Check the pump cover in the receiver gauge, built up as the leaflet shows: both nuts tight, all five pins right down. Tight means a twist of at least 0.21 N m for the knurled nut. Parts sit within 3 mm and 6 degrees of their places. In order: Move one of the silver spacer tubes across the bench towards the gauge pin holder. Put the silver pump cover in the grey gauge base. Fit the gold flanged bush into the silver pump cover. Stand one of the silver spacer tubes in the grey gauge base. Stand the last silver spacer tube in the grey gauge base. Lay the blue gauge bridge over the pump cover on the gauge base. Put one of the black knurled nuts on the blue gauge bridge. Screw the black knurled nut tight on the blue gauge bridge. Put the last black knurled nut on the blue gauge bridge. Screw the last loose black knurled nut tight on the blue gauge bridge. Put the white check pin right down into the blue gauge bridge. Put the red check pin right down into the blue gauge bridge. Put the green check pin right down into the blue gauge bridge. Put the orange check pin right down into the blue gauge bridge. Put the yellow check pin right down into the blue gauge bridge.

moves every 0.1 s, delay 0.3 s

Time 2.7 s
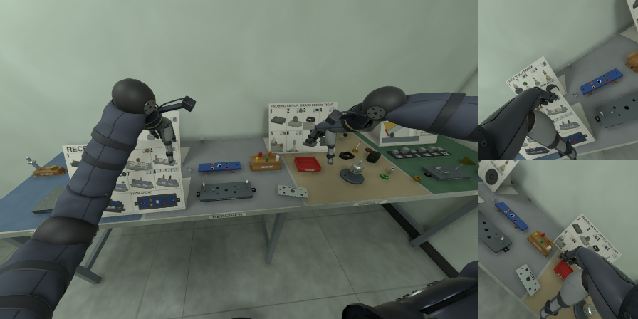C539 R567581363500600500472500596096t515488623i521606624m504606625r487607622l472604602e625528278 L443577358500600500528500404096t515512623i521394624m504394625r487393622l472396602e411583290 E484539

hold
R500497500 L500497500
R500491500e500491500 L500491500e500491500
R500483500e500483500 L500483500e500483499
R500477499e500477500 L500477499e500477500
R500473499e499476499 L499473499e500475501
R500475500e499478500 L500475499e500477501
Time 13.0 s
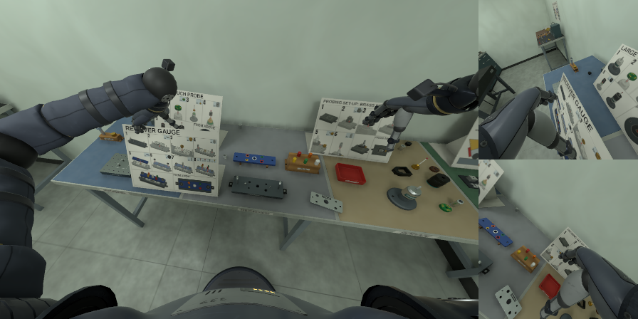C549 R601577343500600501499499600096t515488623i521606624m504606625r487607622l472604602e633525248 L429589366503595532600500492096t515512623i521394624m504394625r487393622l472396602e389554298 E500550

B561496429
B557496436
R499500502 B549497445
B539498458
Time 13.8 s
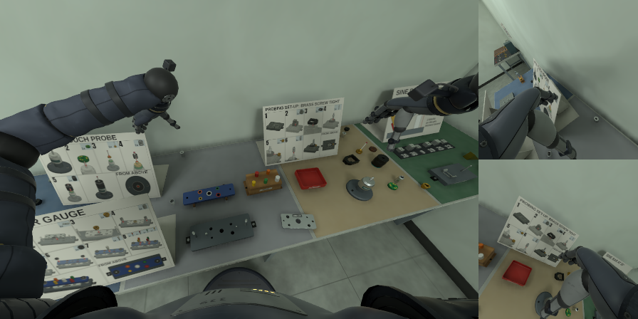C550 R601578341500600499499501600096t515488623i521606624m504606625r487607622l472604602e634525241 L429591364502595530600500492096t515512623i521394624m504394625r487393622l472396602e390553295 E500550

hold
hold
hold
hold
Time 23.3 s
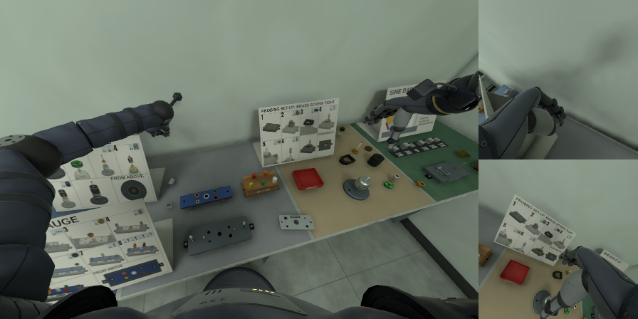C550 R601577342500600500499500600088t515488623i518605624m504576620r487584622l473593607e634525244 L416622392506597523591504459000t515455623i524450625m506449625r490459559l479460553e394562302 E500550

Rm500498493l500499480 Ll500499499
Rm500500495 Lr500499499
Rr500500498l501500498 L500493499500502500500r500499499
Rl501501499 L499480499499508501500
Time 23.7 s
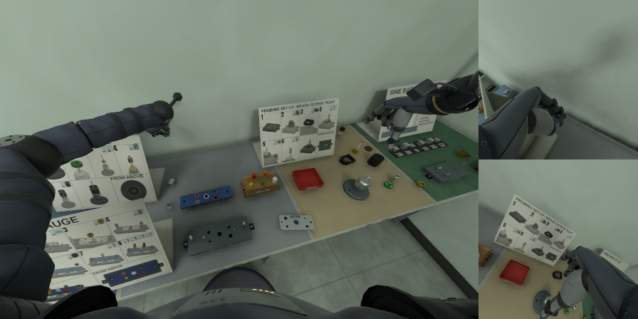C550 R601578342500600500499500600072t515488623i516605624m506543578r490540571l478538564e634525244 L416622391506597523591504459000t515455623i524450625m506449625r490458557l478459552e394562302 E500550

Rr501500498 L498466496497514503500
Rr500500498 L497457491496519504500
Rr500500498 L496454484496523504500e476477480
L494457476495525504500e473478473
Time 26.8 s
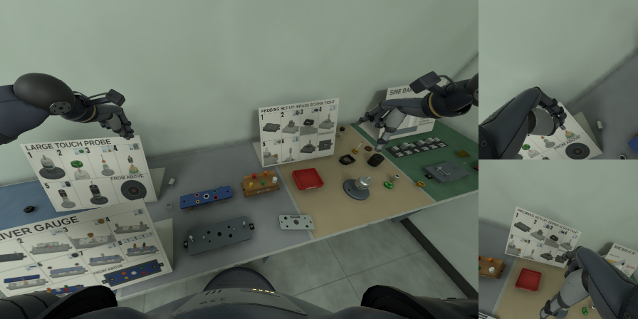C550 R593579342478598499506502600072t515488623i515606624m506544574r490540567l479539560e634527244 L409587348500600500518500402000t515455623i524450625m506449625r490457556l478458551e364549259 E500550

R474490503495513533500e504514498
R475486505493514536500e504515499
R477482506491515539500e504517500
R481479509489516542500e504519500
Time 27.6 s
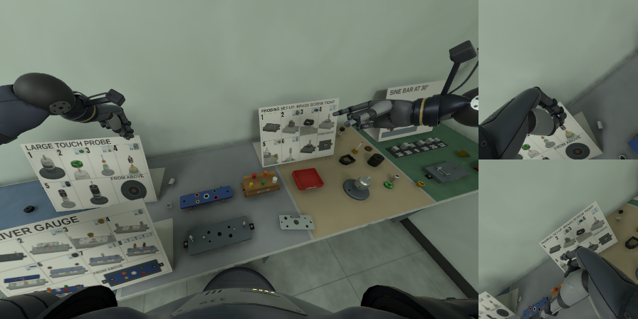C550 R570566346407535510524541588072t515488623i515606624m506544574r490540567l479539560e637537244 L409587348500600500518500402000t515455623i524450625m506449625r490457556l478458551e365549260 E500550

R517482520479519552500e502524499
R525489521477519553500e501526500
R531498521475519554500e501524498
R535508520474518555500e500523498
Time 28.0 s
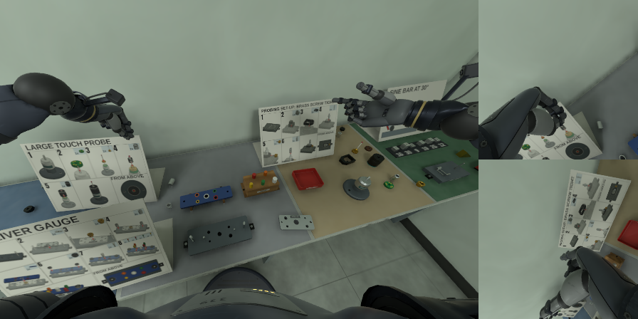C550 R572553354411472537505574567072t515488623i515606624m506544574r490540567l479539560e638546244 L409587348500600500518500402000t515455623i524450625m506449625r490457556l478458551e364549260 E500550

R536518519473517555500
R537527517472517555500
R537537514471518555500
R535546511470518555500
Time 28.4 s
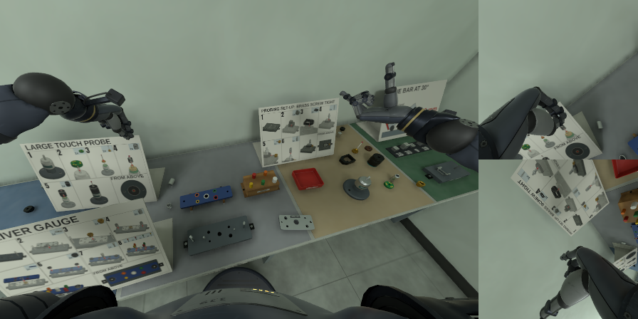C550 R588552365465441573454579541072t515488623i515606624m506544574r490540567l479539560e639556243 L409587348500600500518500402000t515455623i524450625m506449625r490457556l478458551e364549260 E500550

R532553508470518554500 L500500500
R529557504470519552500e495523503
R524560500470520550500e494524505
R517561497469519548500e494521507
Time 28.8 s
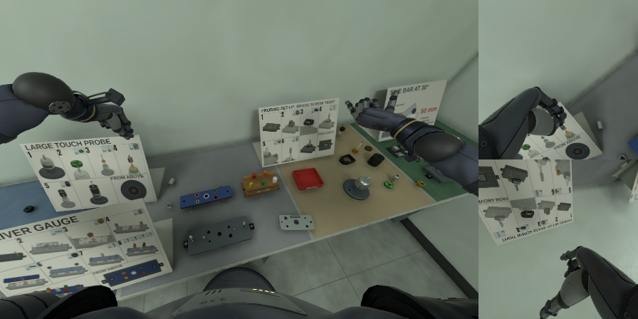C550 R606571372525477594413538532072t515488623i515606624m506544574r490540567l479539560e638566243 L409587348500600500518500402000t515455623i524450625m506449625r490457556l478458551e364549260 E500550

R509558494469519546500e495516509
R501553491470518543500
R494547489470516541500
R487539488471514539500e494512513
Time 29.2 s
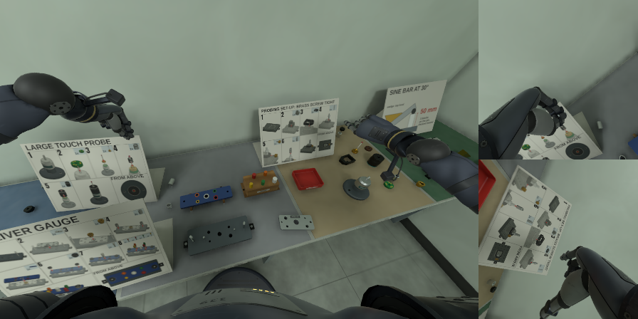C550 R616600371543546578415491552072t515488623i515606624m506544574r490540567l479539560e636575244 L409587349500600501518500402000t515455623i524450625m506449625r490457556l478458551e364549260 E500550

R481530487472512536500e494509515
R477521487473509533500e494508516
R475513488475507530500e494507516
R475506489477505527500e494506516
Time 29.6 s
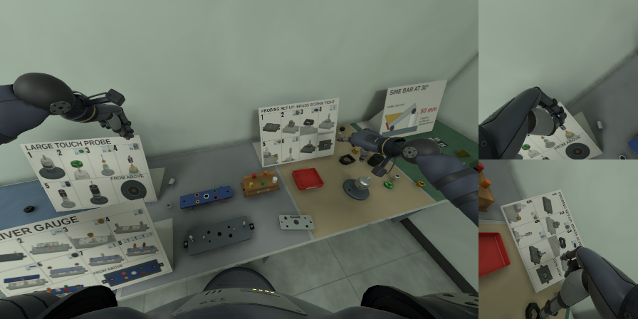C550 R609622363508594534444476580072t515488623i515606624m506544574r490540567l479539560e632582251 L409587349500600501518500402000t515455623i524450625m506449625r490457556l478458551e364549260 E500550

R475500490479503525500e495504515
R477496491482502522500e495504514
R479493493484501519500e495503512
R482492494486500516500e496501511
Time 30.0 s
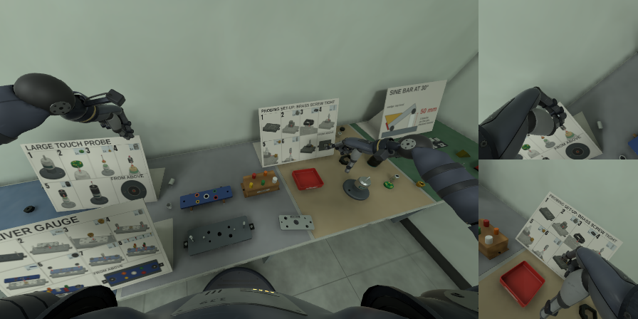C550 R598626358474596504458485590072t515488623i515606624m506544574r490540567l479539560e630584256 L409588349500600501518500402000t515455623i524450625m506449625r490457556l478458551e364549260 E500550

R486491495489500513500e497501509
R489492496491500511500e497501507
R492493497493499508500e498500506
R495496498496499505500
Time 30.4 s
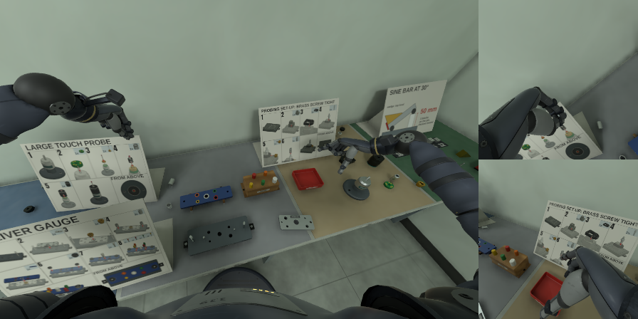C550 R589623354449584483462496592072t515488623i515606624m506544574r490540567l479539560e629585261 L409587349500600500518500402000t515455623i524450625m506449625r490457556l478458551e364549260 E500550

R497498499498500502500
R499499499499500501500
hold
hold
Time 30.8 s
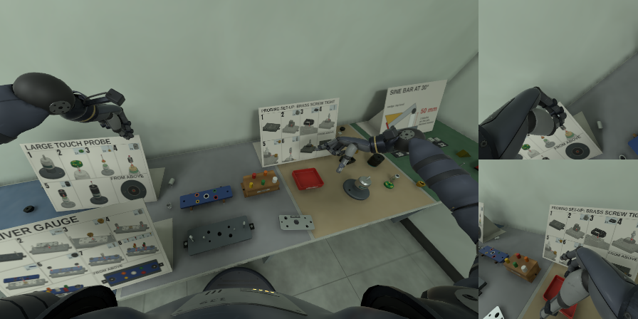C550 R585620352441577475462500592072t515488623i515606624m506544574r490540567l479539560e628585264 L409587348500600500518500402000t515455623i524450625m506449625r490457556l478458551e364549260 E500550

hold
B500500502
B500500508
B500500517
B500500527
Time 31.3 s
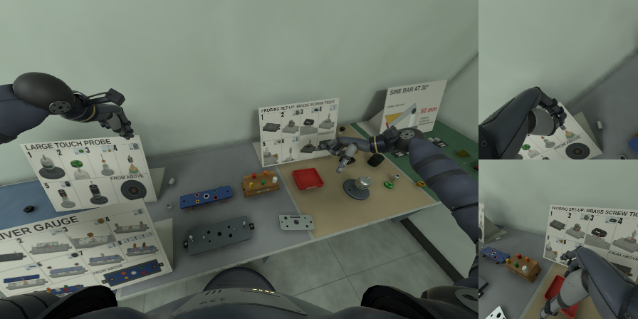C550 R585619352441576475461500592072t515488623i515606624m506544574r490540567l479539560e628585264 L409587349500600500518500402000t515455623i524450625m506449625r490457556l478458551e364549260 E500550

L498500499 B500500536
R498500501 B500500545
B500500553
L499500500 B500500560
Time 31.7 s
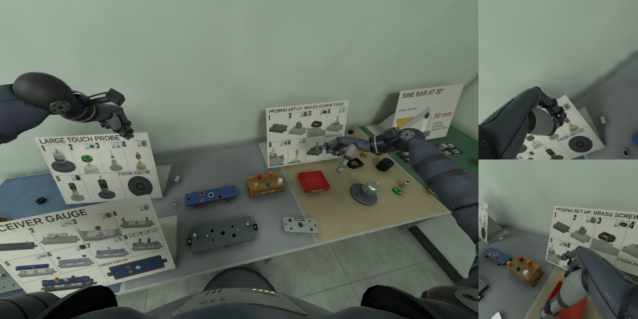C550 R585619352440576475461500592072t515488623i515606624m506544574r490540567l479539560e628585262 L409587348500600500518500402000t515455623i524450625m506449625r490457556l478458551e365549261 E500550

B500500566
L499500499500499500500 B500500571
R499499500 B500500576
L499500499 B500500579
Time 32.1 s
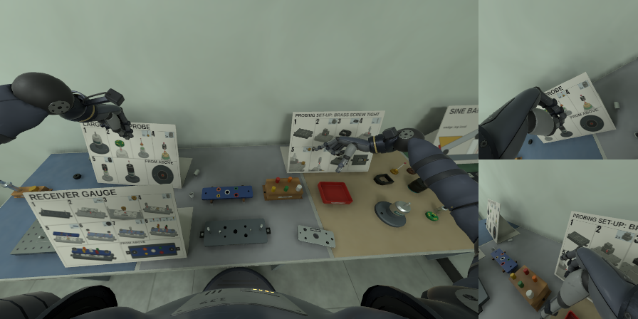C550 R585620353440576475461500592072t515488623i515606624m506544574r490540567l479539560e628586261 L409587348500600500518500402000t515455623i524450625m506449625r490457556l478458551e365549263 E500550

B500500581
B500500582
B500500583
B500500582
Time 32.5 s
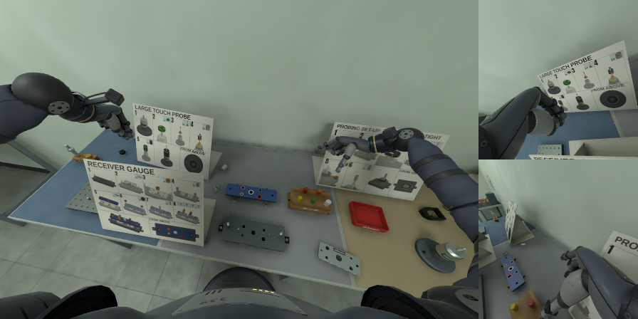C550 R585619353441576475461500592072t515488623i515606624m506544574r490540567l479539560e629586260 L408587348500600500519500402000t515455623i524450625m506449625r490457556l478458551e366549263 E500550

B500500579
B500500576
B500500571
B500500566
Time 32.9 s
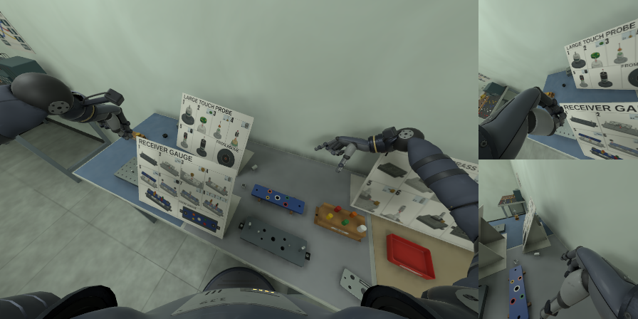C550 R585619353441576475461500592072t515488623i515606624m506544574r490540567l479539560e629586260 L408587348500600500519500402000t515455623i524450625m506449625r490457556l478458551e366549263 E500550

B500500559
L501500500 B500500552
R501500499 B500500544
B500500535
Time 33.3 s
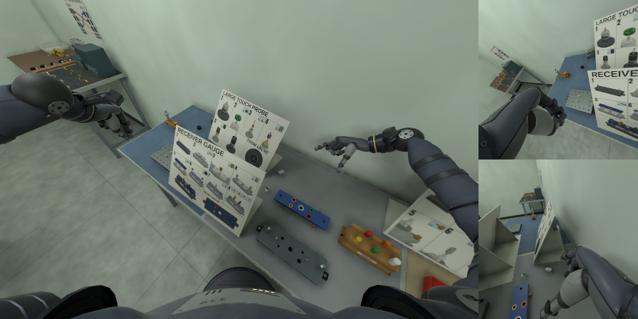C550 R585619353441576475461500592072t515488623i515606624m506544574r490540567l479539560e627586264 L409587348500600500519500402000t515455623i524450625m506449625r490457556l478458551e364549259 E500550

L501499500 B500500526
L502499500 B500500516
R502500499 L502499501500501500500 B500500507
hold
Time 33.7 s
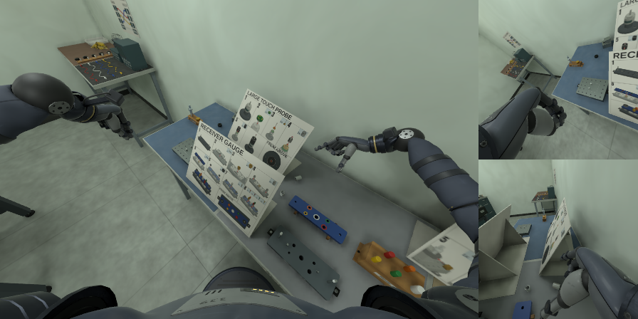C550 R585619353441577475461500592072t515488623i515606624m506544574r490540567l479539560e628585263 L409587348500600501519500402000t515455623i524450625m506449625r490457556l478458551e365549261 E500550

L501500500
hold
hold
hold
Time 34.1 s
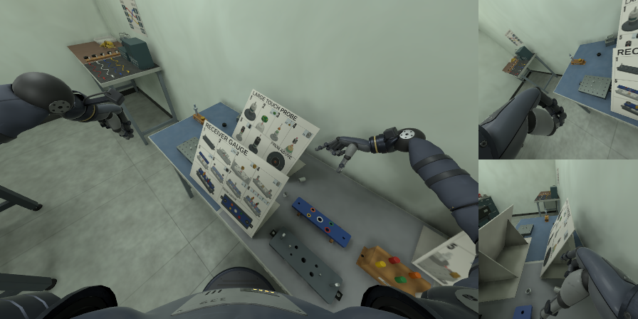C550 R585619352441576475461500592072t515488623i515606624m506544574r490540567l479539560e628585264 L409587349501600500518500402000t515455623i524450625m506449625r490457556l478458551e364549260 E500550

R499514500t500505501i500496501
R498529500t500509502i500492502
R498541500500501500500t500512501i500489501
R498546500t500513500i500486500
R497546500t500510500i500489500
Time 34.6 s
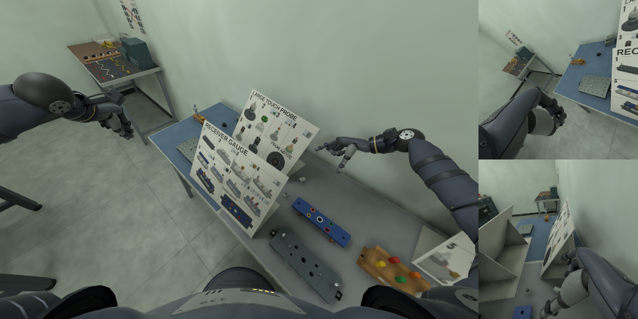C550 R585621352441577475461500592070t515489623i515604624m506544574r490540567l479539560e627586264 L409587349501600500518500402000t515455623i524450625m506449625r490457556l478458551e365549260 E500550

R496542500500501500500t500511500i500488500
R497533500t500513500i500488500
R498525500t500505500i500496500r500501499
R500513500t501515498i501487498m500500498r500501498l500500498
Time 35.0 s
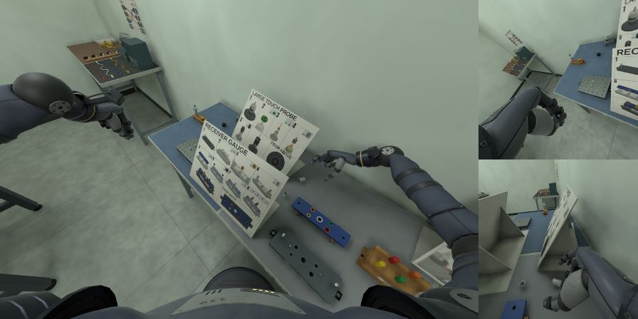C550 R584640352440576476462500593047t515504624i516588625m506544574r490540567l479539560e623594264 L409587348500600500518500402000t515455623i524450625m506449625r490457556l478458551e364549260 E500550

Rt500502500i500497500m501500500r500501500l500500499
Rt499502500i499498500m500500501l500499500
Ri499503501m500500501r500500501l500500501
hold
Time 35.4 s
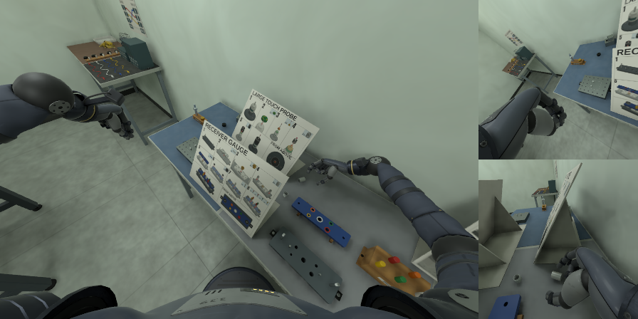C550 R583651352440576476463500593030t515515624i516578625m506544574r490540566l479539559e619599266 L409587348500600500518500402000t515455623i524450625m506449625r490457556l478458551e364549260 E500550

hold
hold
R495506507500501499500
R490513513500502499500
R488516516500503500500
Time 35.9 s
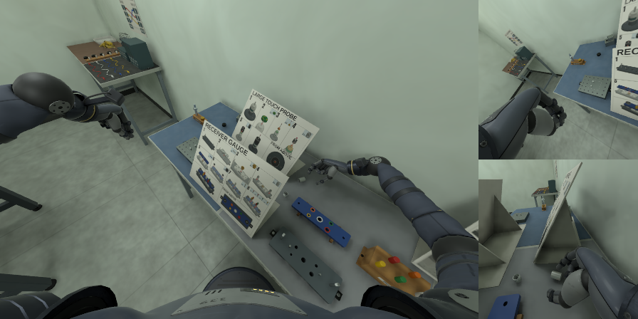C550 R583651352440576476463500593027t515518624i515576626m506544574r490540566l478539560e619599265 L409587348500600500518500402000t515455623i524450625m506449625r490457556l478458551e364549260 E500550

R489516515500503500500
R492515511500502500500
R495514505
R498512502
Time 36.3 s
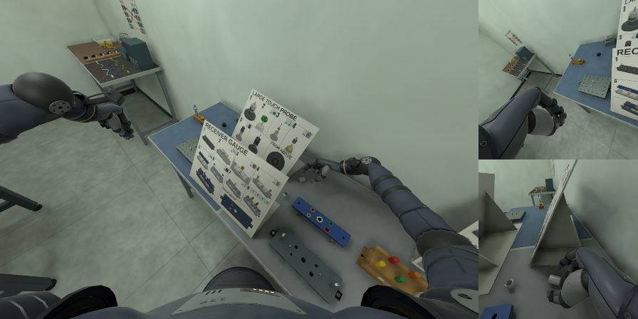C550 R580656358440577478466500594027t515517624i515576626m506544574r490540566l478539560e615602269 L409587348500600500518500402000t515455623i524450625m506449625r490457556l478458551e364549260 E500550

R500512501
R500513500
R500512500
R500507500
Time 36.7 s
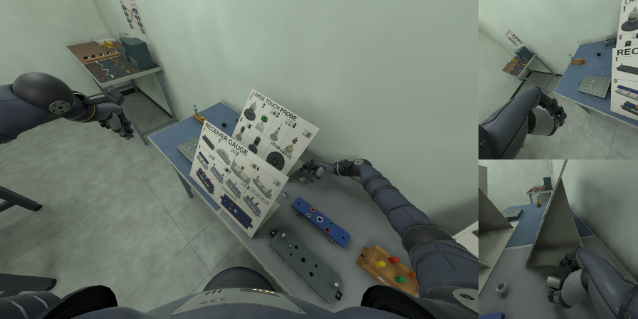C550 R578662360440577478467500594027t515517624i515576626m506544574r490540566l478539560e611604273 L409587348500600500518500402000t515455623i524450625m506449625r490457556l478458551e364549260 E500550

R500502500
hold
Rt500505500i500495500
Rt500506500
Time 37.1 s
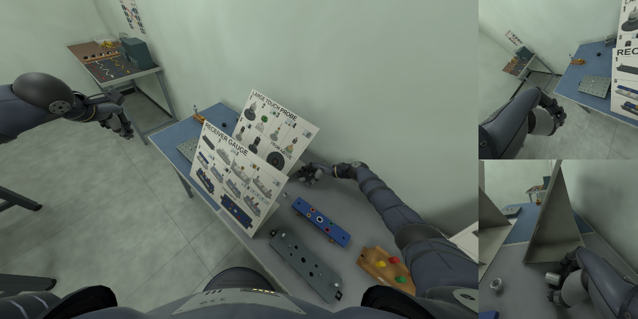C550 R578666360440577478467500594027t515517624i515576626m506544574r490540566l478539560e608606274 L409587348500600500518500402000t515455623i524450625m506449625r490457556l478458551e364549260 E500550

Ri500494500
Rt500505500i500494500
Rt500504500i500494500
Rt500504500i500494500
Rt500505500i500494500
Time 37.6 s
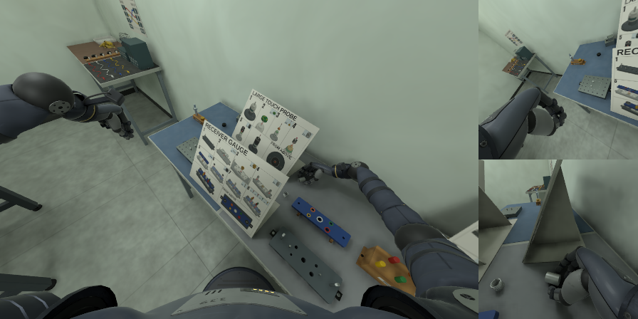C550 R578666360440577478467500594019t515523624i515570626m506544574r490540566l478539560e608606274 L409587348500600500518500402000t515455623i524450625m506449625r490457556l478458551e364549260 E500550

Rt500505500i500494500
Rt500505500i500494500
Rt500503499i500496499
Rt501511497i502489496m500500498r500500498l500500498
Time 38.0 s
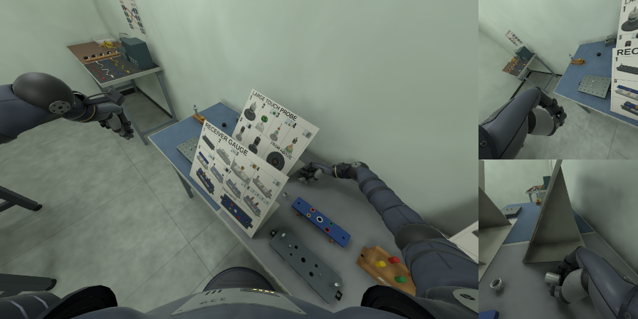C550 R578666360440577478467500594010t515528625i515563626m506544574r490540566l478539560e608606274 L409587348500600500518500402000t515455623i524450625m506449625r490457556l478458551e364549260 E500550

Rt502518494i503482493m500500497r500500497l501500497
Rt502521493i503480492m500500497
Rt502521493m500500497r500500497l501501497
Ri504480492m500500497r500500497
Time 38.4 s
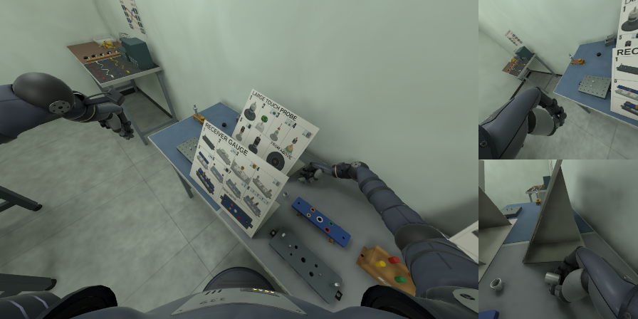C550 R578666360440577478467500594008t515529624i516560625m506544573r490540565l478539558e608606274 L409587348500600500518500402000t515455623i524450625m506449625r490457556l478458551e364549260 E500550

Rm500500497l500500498
Rm500500497r500500497l500500498
R500498500e503497499
R500488499500501500500m500500497r500501497l500501498e509494495
